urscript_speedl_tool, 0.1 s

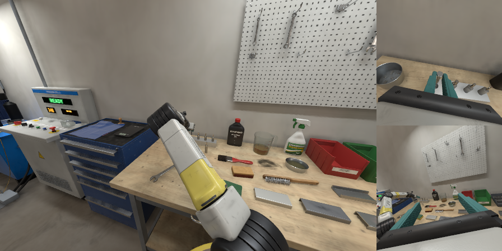R 650 101 -65, -12 7 99, 99 2 12, 110. L 24 418 948, 30 59 75, 93 0 -37, 18. Camera 540, 0 37 93, 100 0 0

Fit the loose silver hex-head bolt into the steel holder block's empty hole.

speedl(in_tool([0.000, 0.000, 0.000, 0.00, 0.00, 0.00]), a=5) # right
rq_move(0) # right
speedl(in_tool([-0.031, 0.004, 0.024, 0.04, -0.01, -0.02]), a=5) # left
rq_move(253) # left
